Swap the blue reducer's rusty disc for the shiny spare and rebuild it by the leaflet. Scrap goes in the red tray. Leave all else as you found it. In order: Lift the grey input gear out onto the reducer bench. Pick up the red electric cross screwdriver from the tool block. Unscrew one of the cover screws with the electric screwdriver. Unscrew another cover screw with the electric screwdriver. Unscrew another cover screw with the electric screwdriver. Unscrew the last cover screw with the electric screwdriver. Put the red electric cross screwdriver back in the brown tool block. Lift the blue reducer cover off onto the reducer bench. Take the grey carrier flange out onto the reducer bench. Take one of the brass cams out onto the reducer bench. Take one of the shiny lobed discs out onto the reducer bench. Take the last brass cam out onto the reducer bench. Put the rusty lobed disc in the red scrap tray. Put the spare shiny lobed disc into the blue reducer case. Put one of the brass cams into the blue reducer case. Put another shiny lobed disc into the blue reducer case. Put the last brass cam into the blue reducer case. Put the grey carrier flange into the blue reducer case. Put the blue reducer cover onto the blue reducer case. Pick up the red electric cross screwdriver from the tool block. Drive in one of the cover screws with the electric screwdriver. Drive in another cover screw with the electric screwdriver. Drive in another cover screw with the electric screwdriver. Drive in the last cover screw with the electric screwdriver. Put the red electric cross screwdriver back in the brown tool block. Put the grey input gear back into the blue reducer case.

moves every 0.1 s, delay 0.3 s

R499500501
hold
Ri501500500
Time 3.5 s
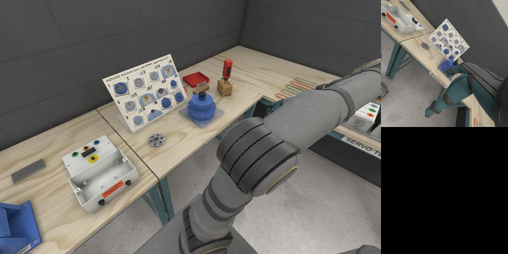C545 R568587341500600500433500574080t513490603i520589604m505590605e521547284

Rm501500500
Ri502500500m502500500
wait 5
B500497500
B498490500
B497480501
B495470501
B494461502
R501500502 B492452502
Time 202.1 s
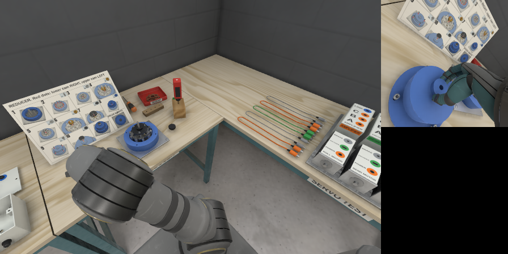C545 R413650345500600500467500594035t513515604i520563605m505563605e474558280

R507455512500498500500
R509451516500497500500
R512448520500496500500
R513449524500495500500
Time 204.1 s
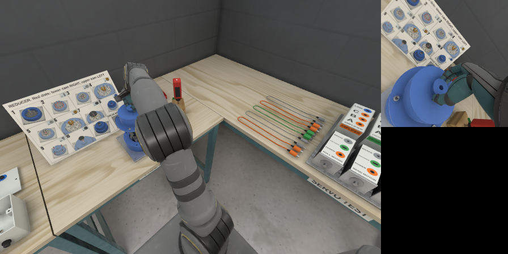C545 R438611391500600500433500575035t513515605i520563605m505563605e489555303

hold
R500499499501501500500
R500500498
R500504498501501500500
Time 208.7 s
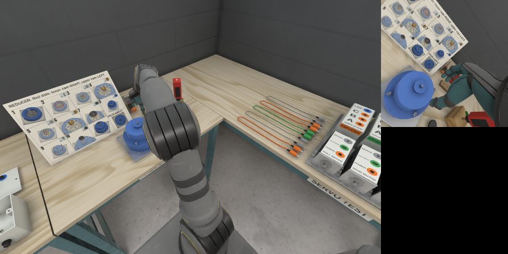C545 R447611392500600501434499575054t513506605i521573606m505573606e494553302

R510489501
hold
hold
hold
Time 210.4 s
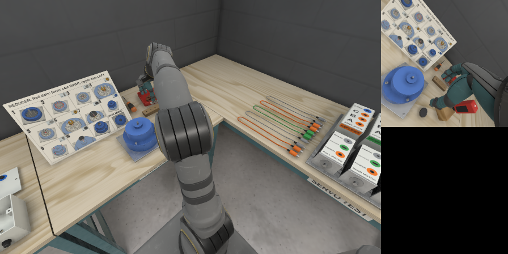C545 R458598393500600501434500575054t513506605i521573606m505573606e498551300

B525447500
B527442500
B528439500
B528440500
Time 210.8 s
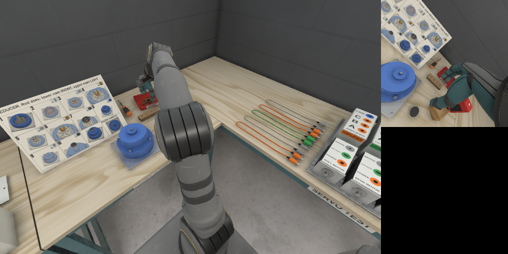C545 R459598394500600501434500575054t513506605i521573606m505573606e500552302

B527443500
B524449501
B520457501
B514468500
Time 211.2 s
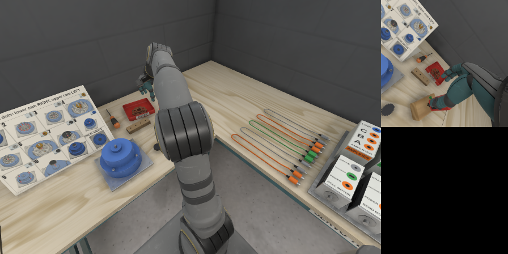C544 R459598402500600501435500576054t513506605i521573606m505573606e499551308

B509480500
hold
hold
hold
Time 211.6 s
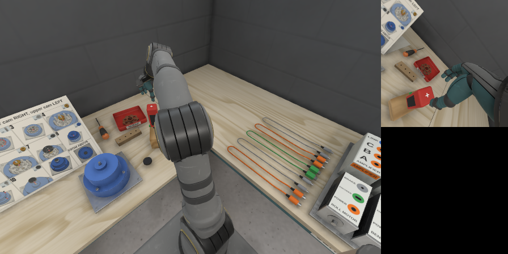C545 R458597395500600500435500576054t513506605i521573606m505573606e497550301

hold
hold
R500499500500498500500t500497500i499504500m500503500
R500498499500495500500
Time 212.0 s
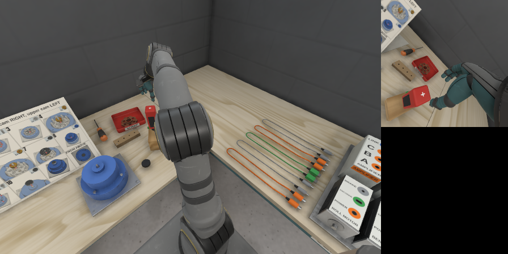C545 R458599393500600501434500575054t513506605i521573606m505573606e498552299

R501497499500491500500
R501497499500487500500i500501500
R501498499500485500500
R501500499500483500500
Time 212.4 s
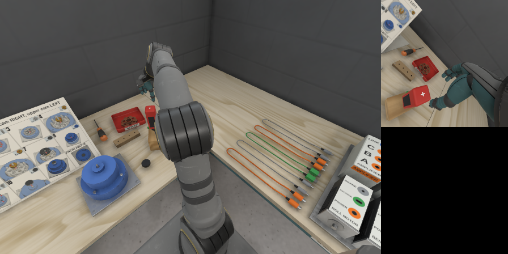C545 R458599393500600501433500574059t513504605i520575606m505575606e498552299

R501501499500482500500
R501502498500480500500
R501503498499478500500
R502504498499477500500
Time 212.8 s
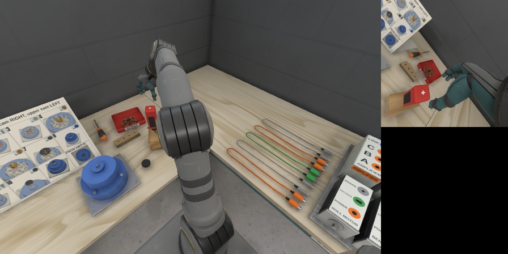C545 R458598392500600501421500562061t513503605i520576606m505576606e498553302

R502504498499476500500
R501505498500476500500
R501506498500475500500
R501507498500476500500
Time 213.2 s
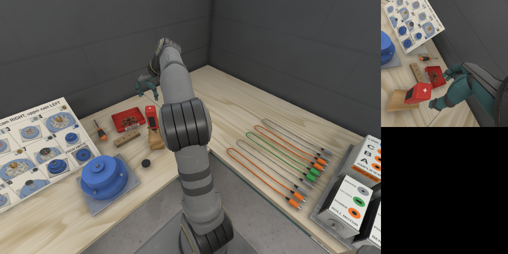C545 R458599391500600500408500540061t513503605i520576606m505576606e498555307

R502508498499477500500
R502508498499480500500
R501507498499484500500
R500505499500489500500
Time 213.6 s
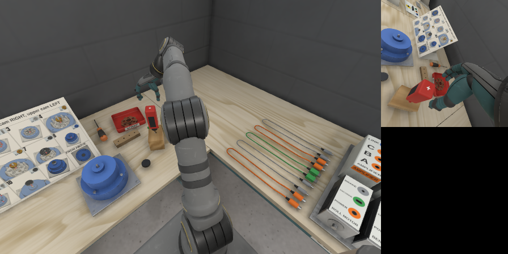C545 R459601390500600501401500512061t513503605i520576606m505576606e498559313

R500503499500494500500
hold
hold
hold
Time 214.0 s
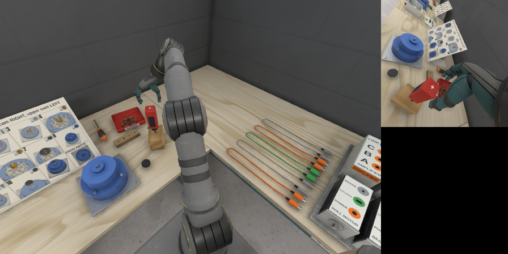C545 R459603390500600500400500491061t513503605i520576606m505576606e497563318

R499505498t500501500m500499499
R497512496t500509500i500497500m500496499
R496524495t500504500i500496500
R497533497
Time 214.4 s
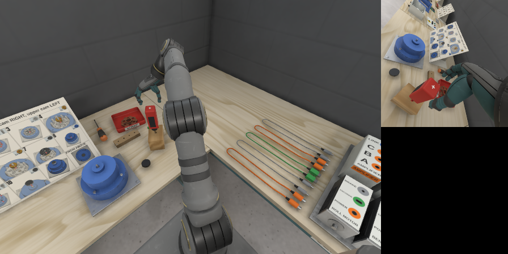C545 R459604389500600500401500489061t513503605i520576606m505576606e497563319

R499539499t501509499i500495500m500494500
R500539500t500499500i500499500m500500501
R500533500
R500525500m500502500
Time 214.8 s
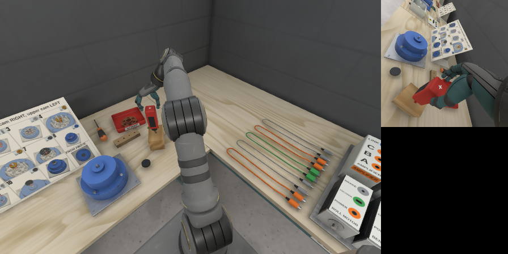C545 R458612388500600500401500489052t513508605i520573606m505572605e497562317

R500514500
hold
R500501500
Rt500502500i500498500m500497500
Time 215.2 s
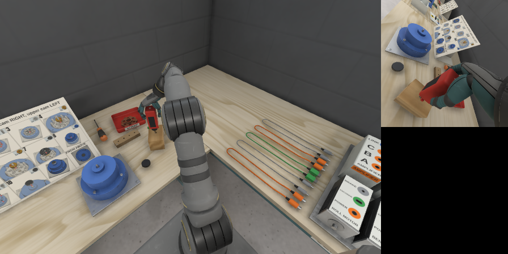C545 R458623388500600500401500489052t513507605i520572606m505572605e497563318

Rt500504500i500496500m500495500
Rm500495500
Rt500504500i500496500m500495500
Rt500504500i500495500m500495500
Rt500504500i500495500m500495500
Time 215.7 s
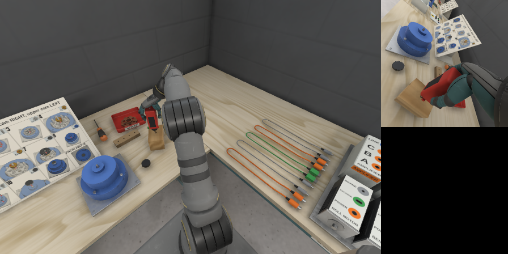C545 R458624388500600500401500489047t513509605i520569606m505568605e497563318

Rt500500499i500495500m500498500
Rt500499500i500494500m500501500
Rt500507499i500496499m500496499
Rt501523496i499491498m500490497
Rt503535490i498485496m500484495
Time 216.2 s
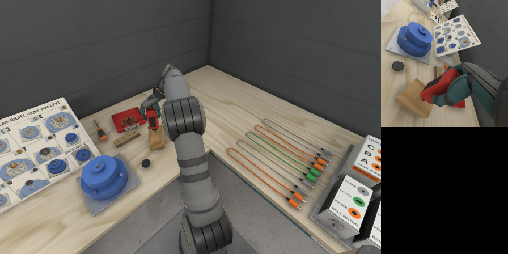C545 R458624388500600500401500489040t513511605i520564606m505564605e497563318

Rt504537488i498483495m499483494
Rt504537487i498481494m499481493
hold
Ri499481495
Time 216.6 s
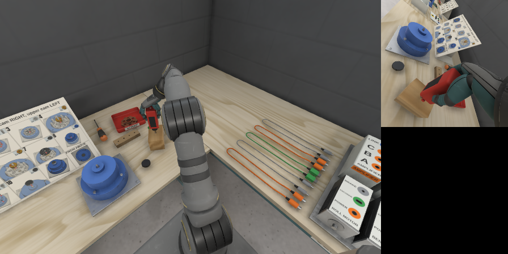C545 R458624388500600500401500489036t513514604i520562605m506562605e497563318

hold
hold
hold
R500494500
R500487500
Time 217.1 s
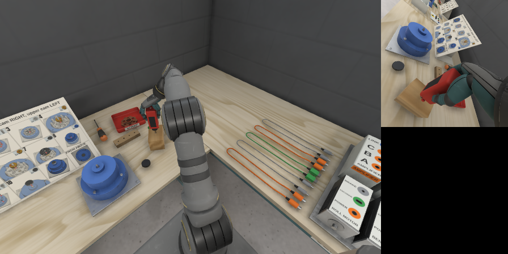C545 R458624388500600500401500489035t513514605i520562605m505562605e497563318

R500476500
R500467500
R500460500
R500457500
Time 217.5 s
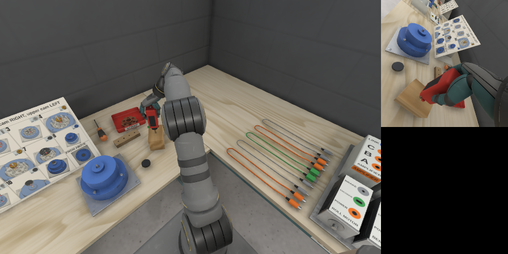C545 R458622388500600500401500489035t513514605i521562605m505562605e497563318

R497462495500499500500
R492470489500496499500
R483480478501491497500
R476488469502487495500
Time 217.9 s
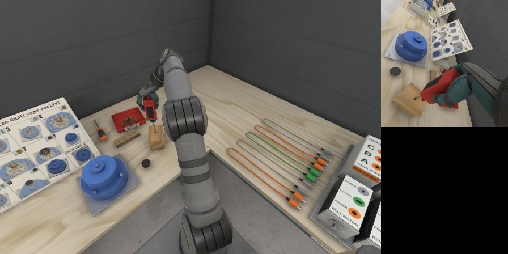C545 R458609388500600500401500489035t513514605i521562605m505562605e497562317

R471497461503483493500
R469506457503481492500
R468513457502479491500
R468519457502479491500
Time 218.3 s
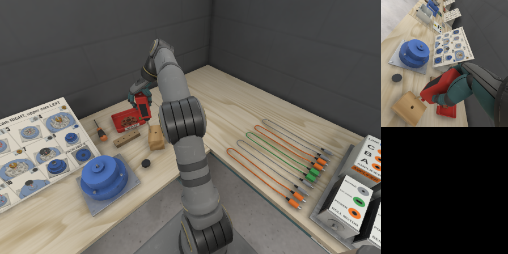C545 R452602380504600502403504478035t513514605i521562605m505562605e496560314

R468524457503479492500
R468528457503480492500
R470530458502482493500e485499487
R473529463502484494500
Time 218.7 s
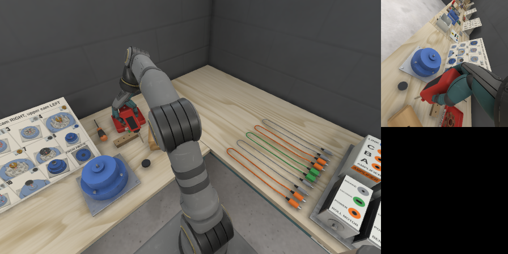C545 R442608366513599507412515456035t513514605i521562605m505562605e493557308

R480523472501489496500
R487515482501493497500
R494507491
hold
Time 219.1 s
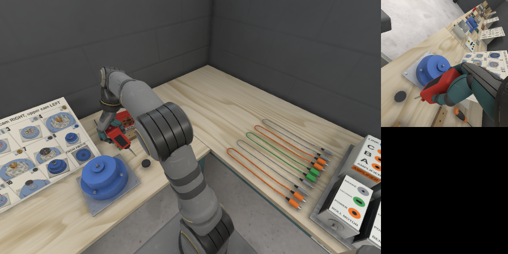C545 R427620351519597514426524438035t513514605i521562605m505562605e485558303

hold
hold
hold
hold
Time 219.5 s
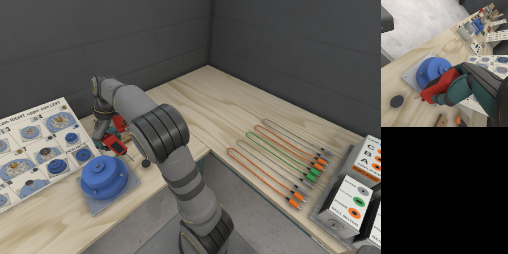C545 R425623348521597516429526435035t513514605i521562605m505562605e483558302

hold
R501498501
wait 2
R499503499
R498508498501499500500
R496512496
R495511495
R493507494
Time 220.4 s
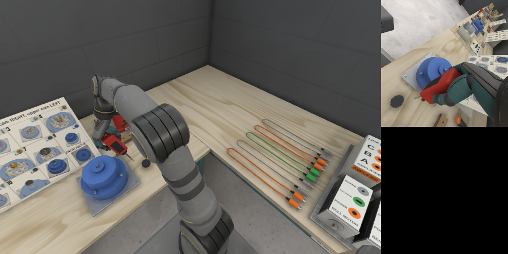C545 R425623348520597515429526435035t513514605i521562605m505562605e483558302

R493503493
R493500494
R494499494500500500500
R495498495
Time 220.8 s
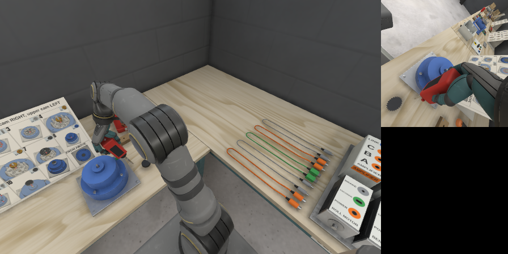C545 R423627346520597516429526434035t513514605i521562605m505562605e482559302

hold
hold
hold
R504496504
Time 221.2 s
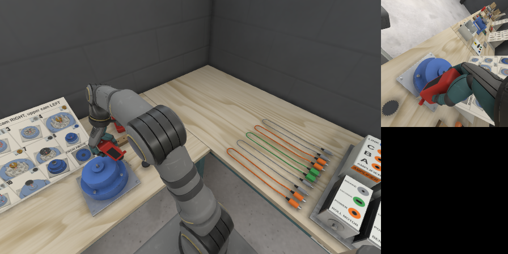C545 R421627344521596517429527435035t513514605i521562605m505562605e481559302

R508493508
R512484511498500502500
R512474511497501504500
R511465508496504505500
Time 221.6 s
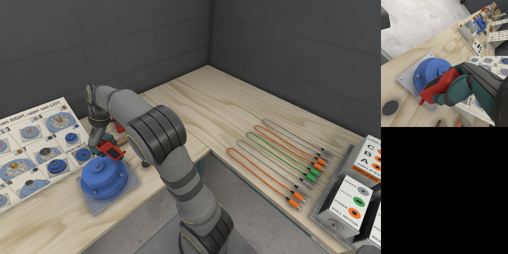C545 R426625345521596516428527435035t513514605i521562605m505562605e485557302

R510463505496509506500
R507469502497515505500
R505478499499520503500
R502486496500522502500
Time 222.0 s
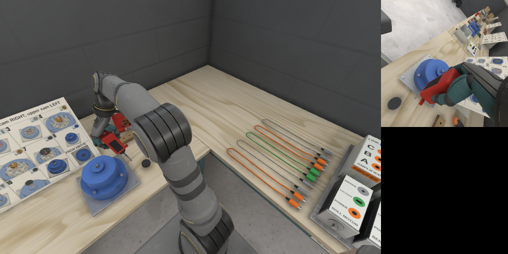C545 R429617349517598513426521436035t513514605i521562605m505562605e488556302

R501489495501523501500
R501490495501523502500
R502491496501523502500
R502492496501523502500
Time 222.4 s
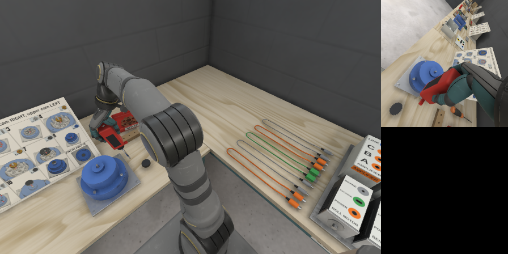C545 R431609348515599508412517455035t513514605i521562605m505562605e492553298

R502493496501523502500
R501493496501523501500
R501493496501523502500
R501494496501523502500
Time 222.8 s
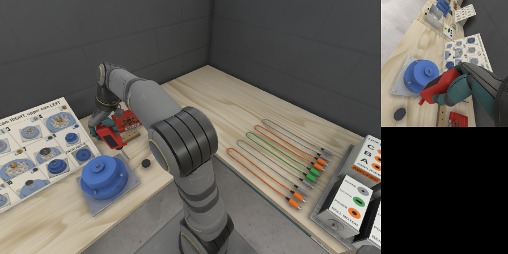C545 R427608345515599505403516480035t513514605i521562605m505562605e494552292

R501494496501523502500
R501495496501522501500
R501495496501523501500
R501495496501523502500
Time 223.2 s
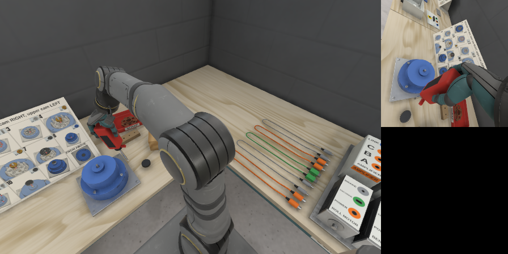C545 R427607344514599502401514507035t513514605i521562605m505562605e499550287

R501495496501523502500
R502495497501523502500
R502496497501523502500
R501496497501523502500
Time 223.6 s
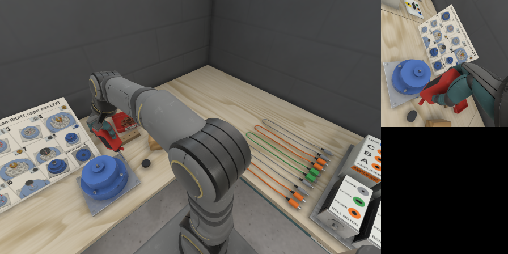C545 R427606342512599499407512534035t513514605i521562605m505562605e503550283

R501497496501523502500
R501496496501523501500
R502497496501523501500
R502497496501523502500
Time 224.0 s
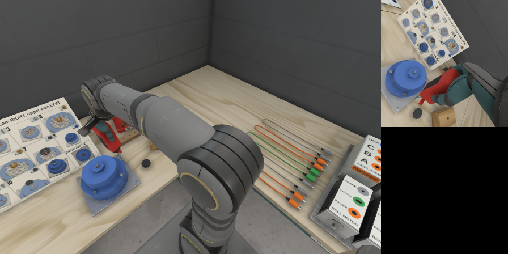C545 R432603342510600497420509560035t513514605i521562605m505562605e510548279

R502497496501523502500
R501497496501523502500
R501498496500523502500
R501499496500523502500
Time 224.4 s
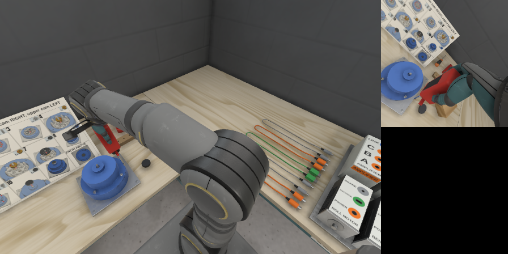C545 R428604339507600497438507578035t513514605i521562605m505562605e507550277

R502498496501524502500
R502498496501524501500
R501498496501523501500
R501499496501523501500
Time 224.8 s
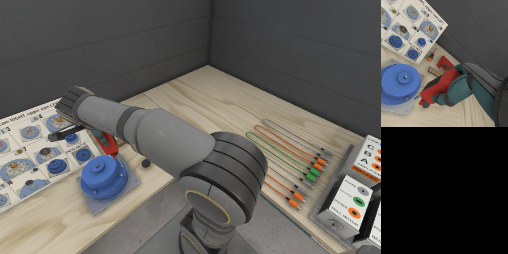C545 R428604337503600496462505592035t513514605i521562605m505562605e507550276

R501500496501523502500t505537486i497480494
R502501496501523502500
R502501495501522502500
R501504495500520501500
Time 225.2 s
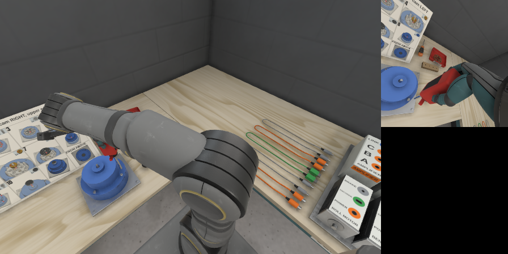C545 R429603336501600497489504599035t513514605i521562605m505562605e505550277

R499506496500517501500
R497510498500512501500
R495512499t502537486
R496509500500503500500
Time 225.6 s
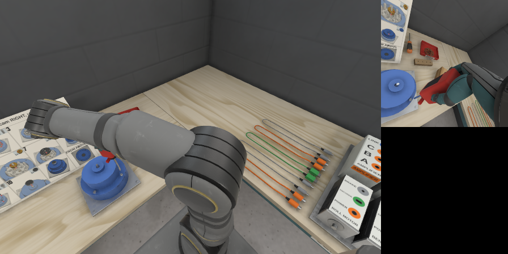C545 R429604334498600498515503599035t515514605i519562605m505562605e502550279

R498505501
hold
Rt501537487i498480495
hold
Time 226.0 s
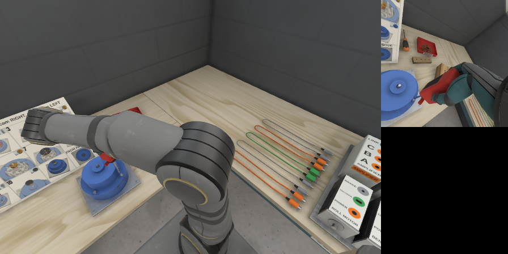C545 R428608333497600498523503597035t515514605i519562605m505562605e499550281

hold
R501500500
R502501500500500499500
hold
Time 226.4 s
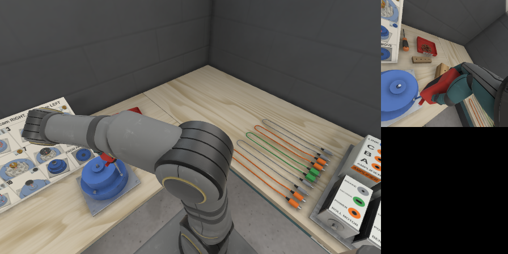C545 R428609333497600498524503597035t514514605i518562606m505562605e499550282

hold
R501499501
Rt501536486
hold
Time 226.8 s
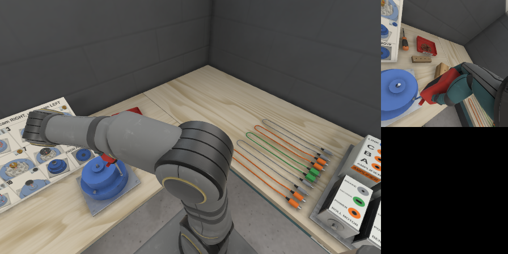C545 R428609333498600498524502597035t514514605i518562606m505562605e499550282

hold
R500498501501500501500
hold
R500499501501500501500
R500501501
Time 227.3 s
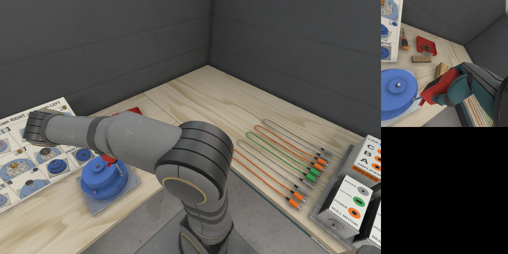C545 R428609333498600498524502597035t512514604i518562606m505562605e499550282

R500504501
R500506501
R500507501
R501508501
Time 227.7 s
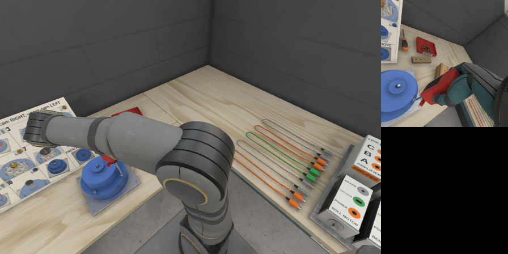C545 R428609333497600499524501597035t512514604i518562606m505562605e499550281

R501509500500500500500
R501512500
hold
R500511501t505537487i500481494
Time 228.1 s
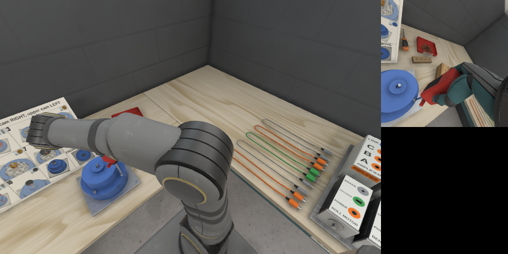C545 R428611334497600500524501597035t512514604i518562606m505562605e499550282

hold
hold
hold
hold
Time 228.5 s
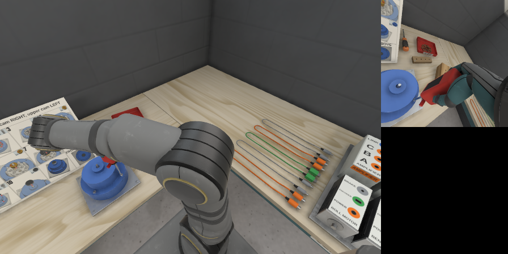C545 R429609334496600500523501597035t511513604i519561605m505561605e499547282

hold
hold
hold
hold
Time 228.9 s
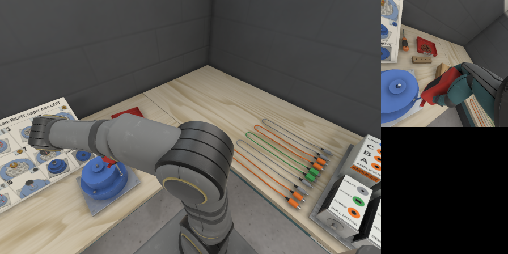C545 R429609334496600500523501597035t511513604i520561605m505561605e499547282

hold
hold
hold
hold
